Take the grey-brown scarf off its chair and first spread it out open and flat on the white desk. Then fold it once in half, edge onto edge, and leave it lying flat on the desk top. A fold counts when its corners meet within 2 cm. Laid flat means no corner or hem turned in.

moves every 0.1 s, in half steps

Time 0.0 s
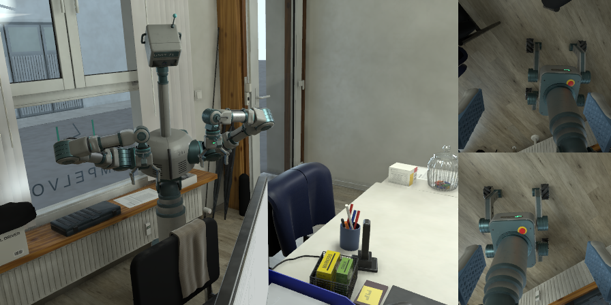C516 R401644668499600500403499474096e323602658 L477627671500600499403500474096e535588725

R500498502 L500498502
R500492502e503510493 L499492504e500506490
R497480504e509520485 L499478504498500500500e503512482
R497464506498500500500e513518484 L497464504e504508478
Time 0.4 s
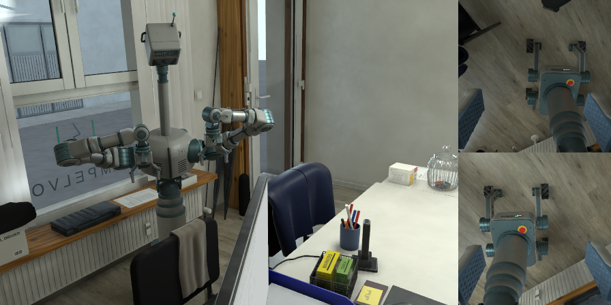C516 R401641668499600500403499474096e324603656 L477624672500600499403500474096e536589723

R499454504e517508487 L497452506e500498478
R499444504e518498491 L499442506e496490479
R499448504e515492495 L500448502e495484483
R500454502e513486498 L500454500e494480487
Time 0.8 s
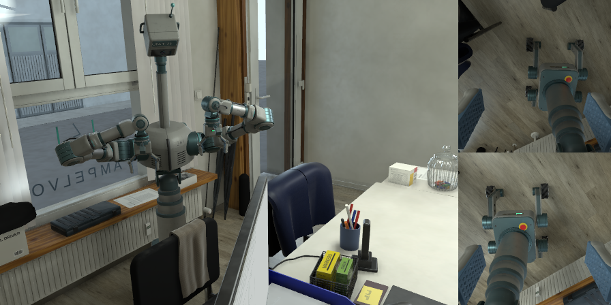C516 R401630668500600500403500474096e327602655 L476612672500600498403499474096e535586720

R500458502e510482502 L500458502e494476491
R500456502e508482501 L500456502e493476493
R498460500e508484501 L498460502e494478491
R498460500e510484502 L498460502e494480491
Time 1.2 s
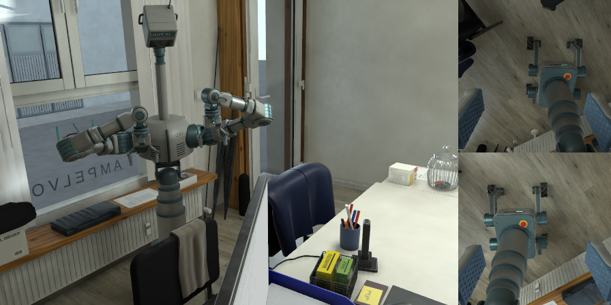C516 R401621668500600500403499474096e329598655 L476604672500600499403500474096e534581719

R500460502e510482502 L498460500e494480491
R500462502e512484500 L500462500e494482489
R500464500e510488500 L500464500e494484489
R500470500502500500500e506488501 L500472500e494490487
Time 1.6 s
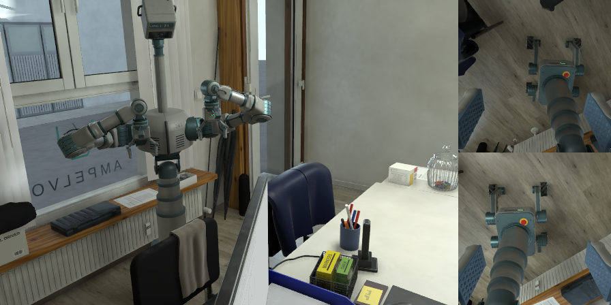C516 R401613668500600500403500474096e331594656 L477596672500600499403499474096e533576717

Re502492502 L500486500e495504485
Le496508489
hold
hold
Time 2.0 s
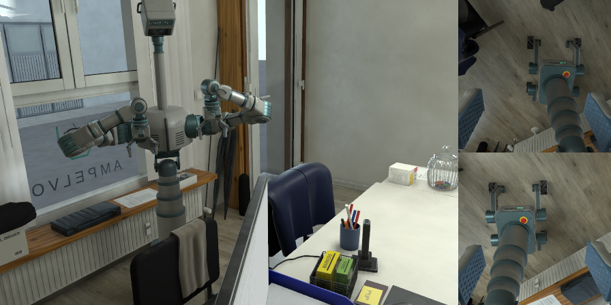C516 R401613668499600501403500474096e331593656 L477595671500600499403500474096e533577716

L497494504500500500500
hold
B501497496
B504487485
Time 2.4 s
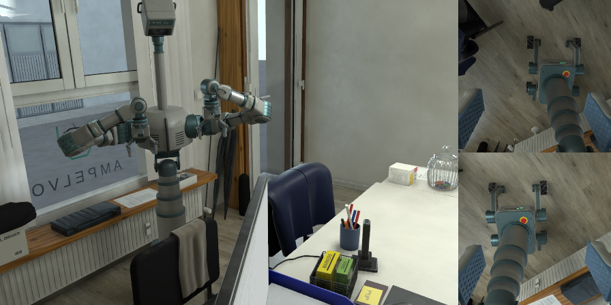C516 R400612668499600500403499475096e330593656 L476595671499600499403499475096e532577715

B509475471
B512463457
B515452445
B517444437
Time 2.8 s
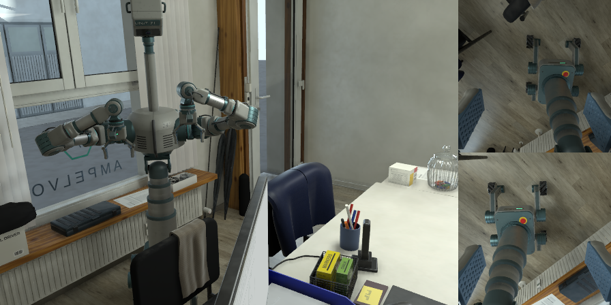C516 R372613660499600501401499489096e303593659 L447595652499600499401499489096e511576691

B518441432
B517441430
B517443431
B516447437
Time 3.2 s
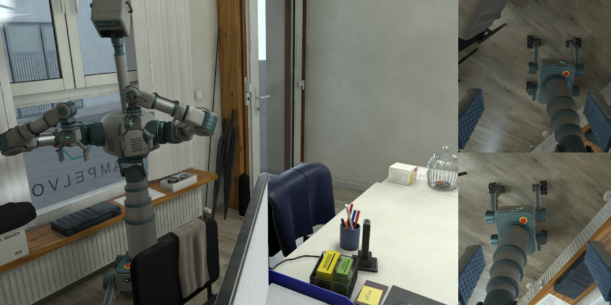C516 R326613658500600501400500510096e261593670 L397595635500600499400500510096e471576659

B514454445
B512463455
B509474468
B504487484
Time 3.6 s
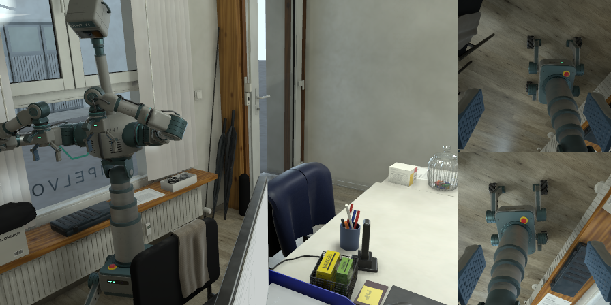C516 R300613661501600501402501521096e236592681 L368595629500600499402501522096e443577643

hold
hold
hold
R498498500
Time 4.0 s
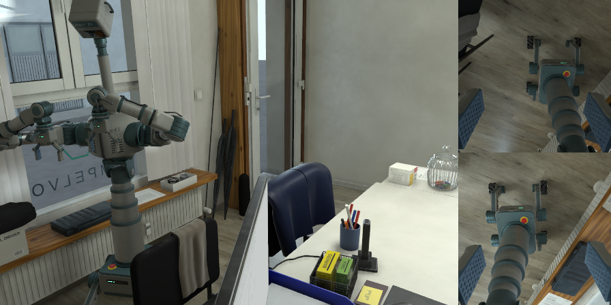C516 R304612660499600501402499521096e236592681 L372595629499600499402499522096e443577643

hold
hold
hold
hold
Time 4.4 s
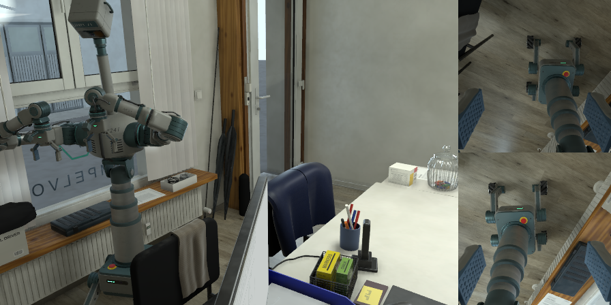C516 R301613661500600501402500522096e234593683 L370595629499600499402500522096e441577642

hold
B500500500
L508506501500504500495
L522528500498518500500e528506511
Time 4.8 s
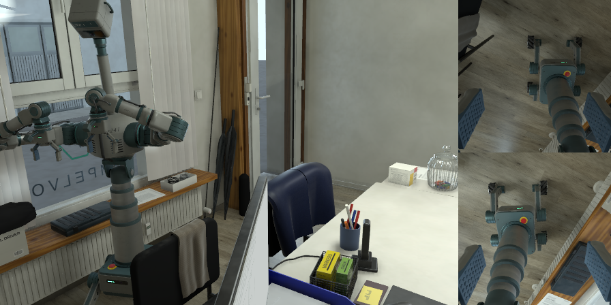C516 R302613661500600501402500522096e234593683 L371597629500600499403500525093e441577643

L537550497498532498489e550504524
L545558496498536498500e556504529
L545558496498536500495e552514526
L545558498498538500500e545528521
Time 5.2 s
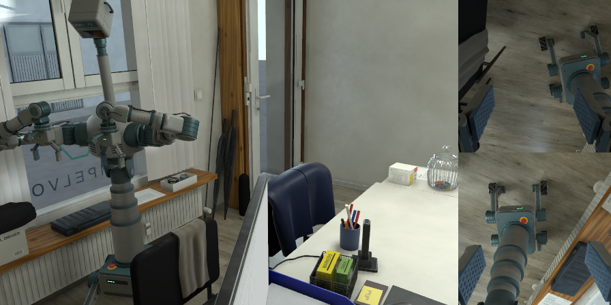C516 R302612661500600501402500522096e234593683 L380610627500600497413502550080e453579648

L543560498498536498495e541536518
L543560496498536498500e539536520
L543558496498536500495
L543558498498536500500
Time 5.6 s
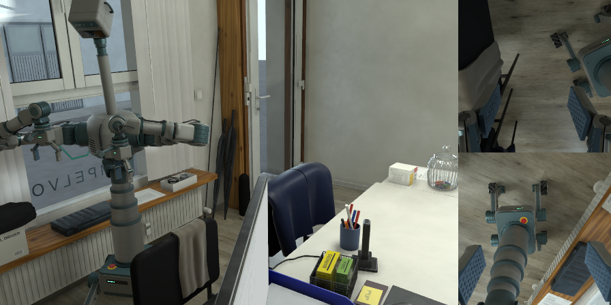C516 R302613661500600501402500522096e234593683 L390624626500600496430503572069e462587654

L543558498498538498494
L542558496498536498500
L542558496498536498495
L543558496498536498500
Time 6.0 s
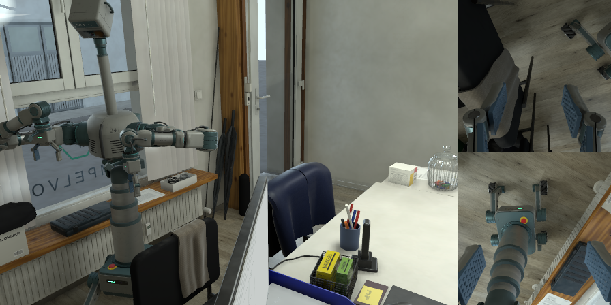C516 R302612661500600501402500522096e234593683 L399638625501600495453505588058e470594660

L543560498496536497494
L543562498496536499500
L543566498496536497492
L545574498494536497500
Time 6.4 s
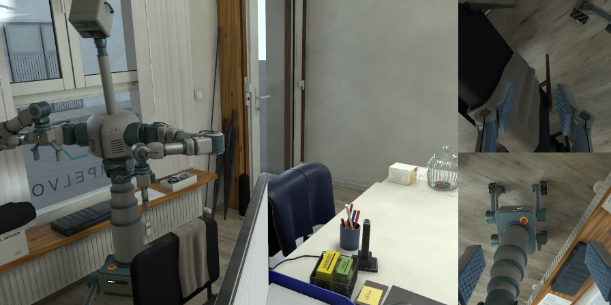C516 R302612661500600501402500522096e234593683 L409653623501600492479508597043e477600668

L547580501491532496500
L544588502489526496500
L537592507484516497500
L530594514478500496500
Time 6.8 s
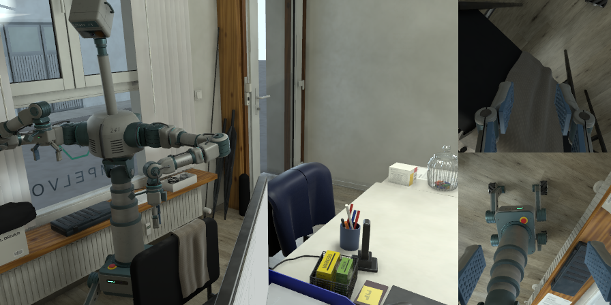C516 R302612661500600501402499522096e234593683 L419673624502598483495517598043e483605677

L523594517472488495500
L517596519471482494500e503520507
L514596521470478496500e495524495
L514594523470476496500
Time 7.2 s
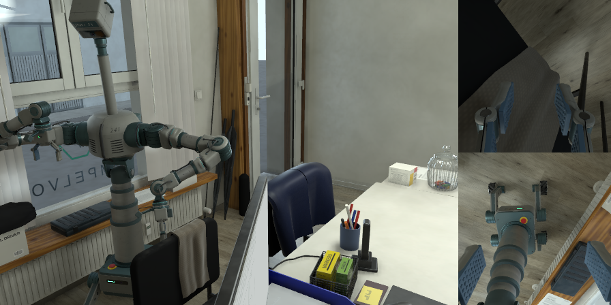C516 R302613661500600501402499522096e234593683 L423695627509593463483538591043e484610679

L516590525471476494500
L513580529469478492500
L512574533469478490500
L511566537470478488500
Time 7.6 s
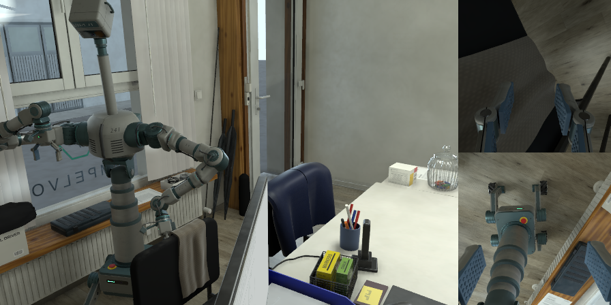C516 R302612661500600501402499522096e234593683 L427714633523582447473557577043e479621675

L511558541470480486500
L511554541470480486500
L512552543472480487500
L512550543472480485500e447578490
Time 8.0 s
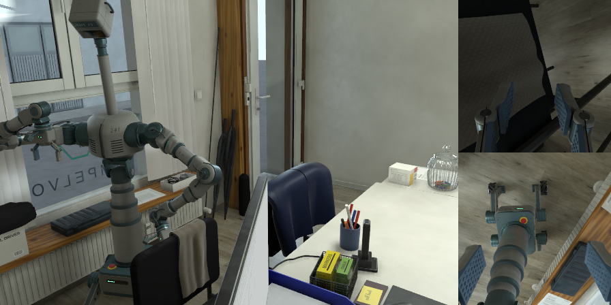C516 R302612661500600501402499522096e234593683 L429726642539566436470575559043e471637673

L510550543472480485500
L510550543472480485500
L512552545473480483500
L510550543473480483500
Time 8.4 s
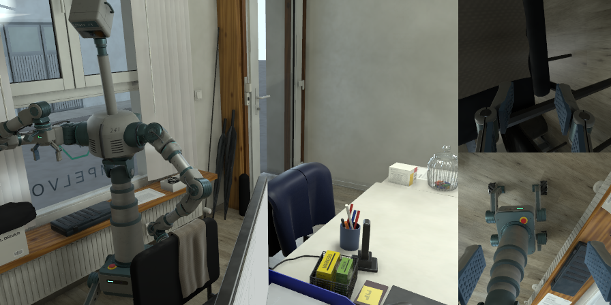C516 R302612661500600501402499522096e234593683 L432738651556546431473589537043e459655674

L509542538476482485500
L504522523487490493500
hold
hold
L500498502500500500500
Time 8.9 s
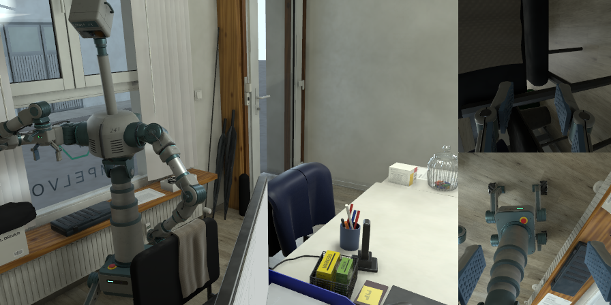C516 R302612661500600501402499522096e234593683 L433743655562538431475593528043e452664679

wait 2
L500496500
hold
L500494500
hold
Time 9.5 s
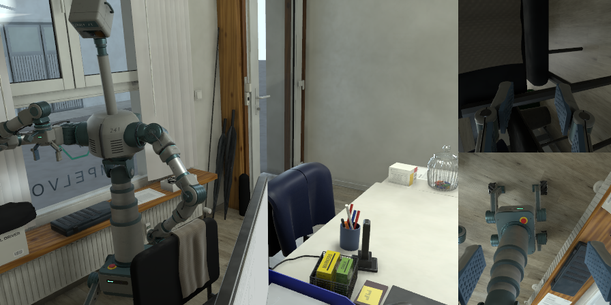C516 R302613661500600501402499522096e234593683 L433743655562538431475593528043e452664679

L500494502
hold
hold
L499498494498500498500
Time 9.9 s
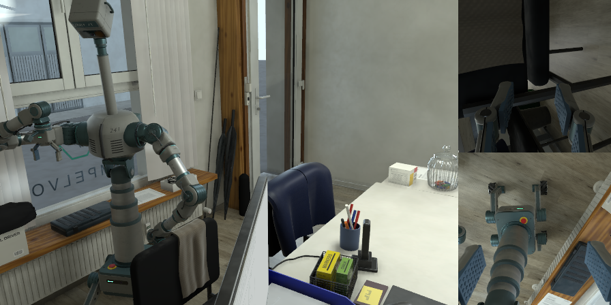C516 R302612661500600501402499522096e234593683 L433743655562538431475593528043e452663679

L498502465491502492500
L496506434484506487500e463512481
L495506420483508484500e455514477
L495506418481506484500e452516483
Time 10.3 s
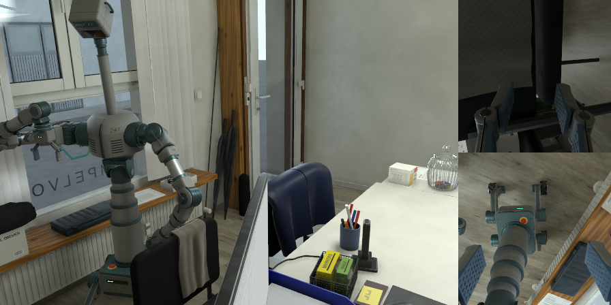C516 R302613661500600501402499522096e234593683 L433744643562525426484597519043e445666676

L497506420480506486500e449518488
L496506422482508486500e449520492
L502506435486506487500e454518495
L510504449488504490500
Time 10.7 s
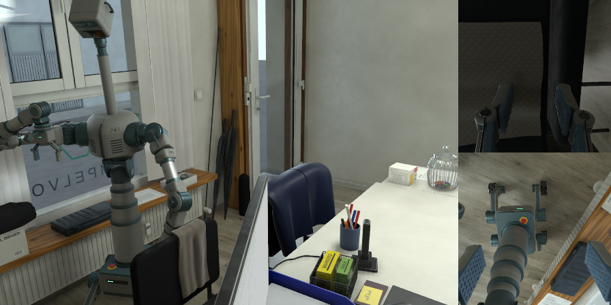C516 R302613661500600501402499522096e234593683 L433746626561508421496600506043e435670674

L518502459489502494500
L522502468493500495500
L516500483496500497500
hold
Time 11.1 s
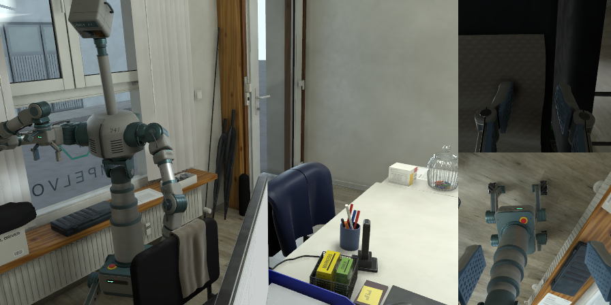C516 R302612661500600501402500522096e234593683 L437747619561500421500600500043e430672675

hold
hold
hold
L500498502
hold
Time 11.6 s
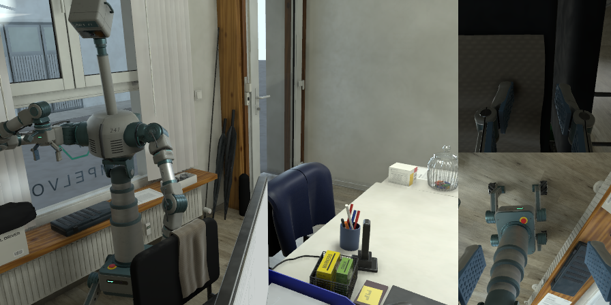C516 R302613661500600501402500522096e234593683 L437747619561500421500600500043e430672675

L500498502
hold
hold
L507496495
L512494490
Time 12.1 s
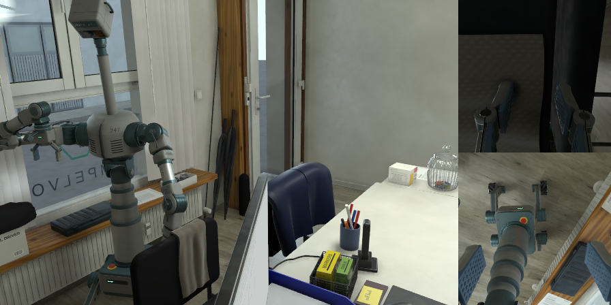C516 R302613661500600501402500522096e234593683 L438747618561500421500600500043e430672675

L514494488
L514496490
L512494490500500500497
hold
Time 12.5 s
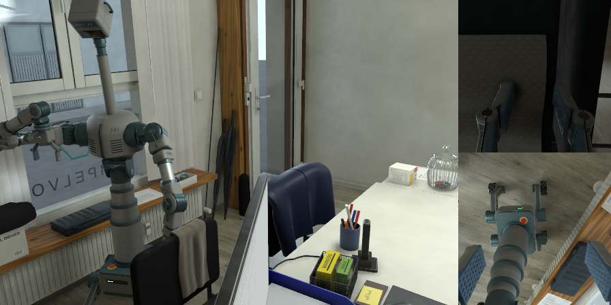C516 R301612661500600501402500522096e234593683 L438747618561499421501600499041e430672675

R502498500 L512498492
hold
hold
hold
L507496495502500502494
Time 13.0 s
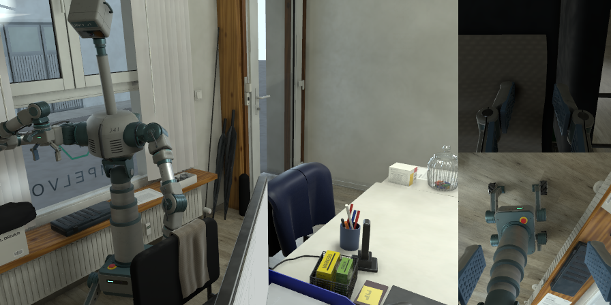C516 R301613661500600501402500522096e234593683 L438747618561499421501600499041e430672675

L504492499502500502487
L502490498
L505492497502500500489
L505490497
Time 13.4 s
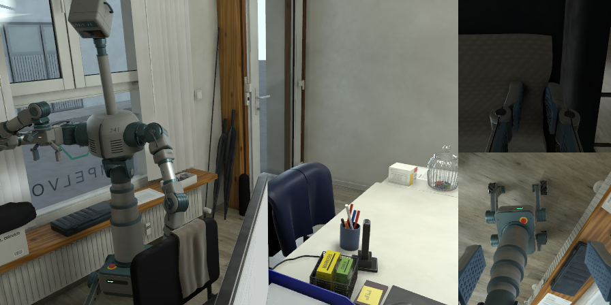C516 R301613661500600501402500522096e234593683 L438745618561500421500600500022e432671674

L505490497500500500490
L505488497
L505486497500500500492
L505486497500500500493
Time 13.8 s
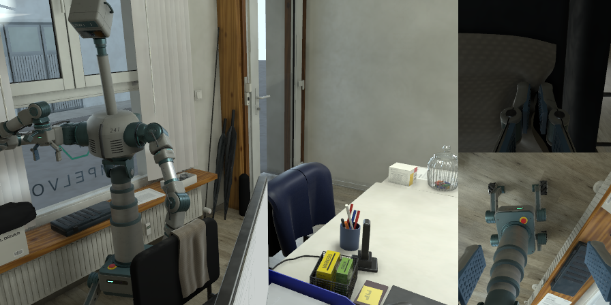C516 R301613661500600501402500522096e234593683 L438744618561501421500600501007e434670673

L505488497
L507488495
L507488495
L505488497
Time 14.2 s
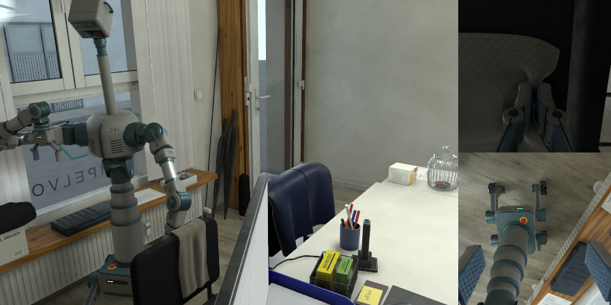C516 R301613661500600501402500522096e234593683 L437742618561501421500600501005e435669673

L502488500
L492486509504500503500
L479482516509500508500
L467476526512500510500e524474482
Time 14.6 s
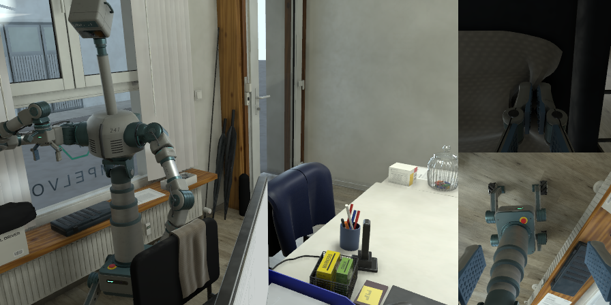C516 R302613661500600501402500522096e234593683 L434740620561507421496600505005e439666671

L462472529514500511500
L476480520509500508500
hold
L500496502
